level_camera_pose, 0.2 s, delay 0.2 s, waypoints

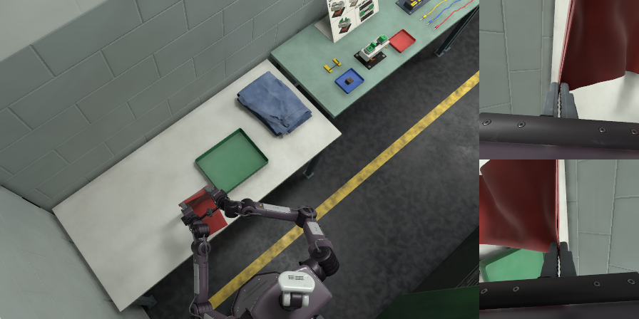R -143 1934 585, -59 52 61, -34 -85 40, 3. L -259 1932 502, -49 52 70, 32 85 -41, 3. Base. Camera 2206, 1 93 36, 100 -1 0
R464984396441552561466415540003 L435983375451552570532585459003 B500500500

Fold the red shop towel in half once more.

R470973388436538567475408528003 L441973367449544574527590465006
